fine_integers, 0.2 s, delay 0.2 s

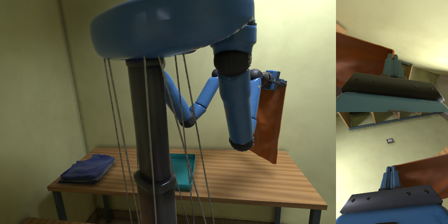R 635 -156 573, 95 -21 -24, -23 7 -97, 3. L 692 92 574, 95 -22 -24, 24 -4 97, 3. Base. Camera -526 -614 746, 61 75 -25, 76 -64 -7
63538,-15608,57329,-12421,15717,-12174,263,69238,9190,57395,14895,12067,9273,317,0,0,0

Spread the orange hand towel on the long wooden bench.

67584,-13512,56006,-13058,14923,-11455,0,70702,11975,56094,14394,12899,9911,38,-3,23,-6
